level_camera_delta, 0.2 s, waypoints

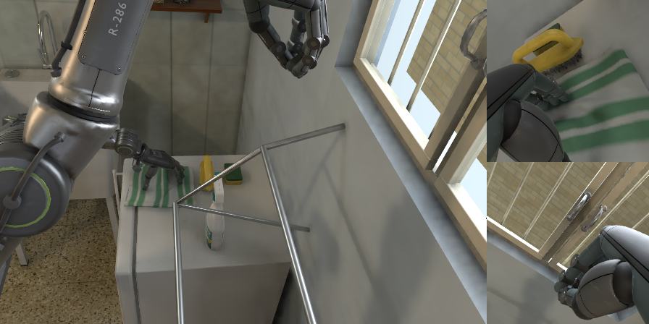R 90 270 514, 27 96 4, 95 -28 14, 0, tips 18 54 146, 27 61 150, 5 59 148, -15 61 145, -33 63 130. L -178 1169 1132, 2 100 0, -93 2 -37, 114, tips 19 13 146, 25 -119 150, 5 -124 149, -15 -125 145, -33 -123 122. Camera 1190, 7 67 74, 99 -11 0

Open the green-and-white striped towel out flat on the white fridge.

R500500500500500500501t503524489i496483492m500494497r500500500l500500500 L501502508501488500498t499498500i500504500m500500500r500500500l500500501
